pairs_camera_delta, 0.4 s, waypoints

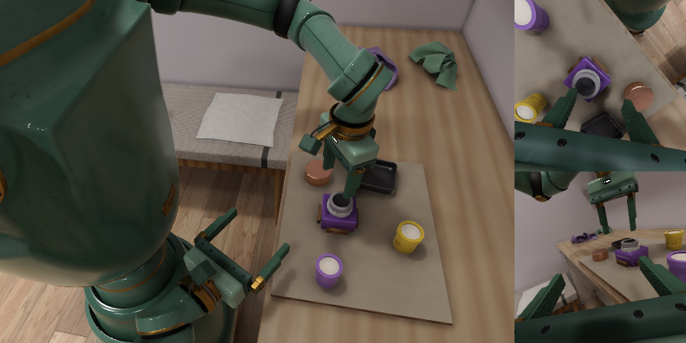R -2 108 611, 64 -59 50, 77 45 -45, 110. L 154 11 648, 4 67 74, -36 -68 63, 66. Base. Camera 601, -4 -67 -74

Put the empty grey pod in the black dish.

R: position x=+0 y=+0 z=+0 | L: position x=+5 y=+27 z=-5 rotation rx=-0.7 ry=-3.7 rz=-3.8
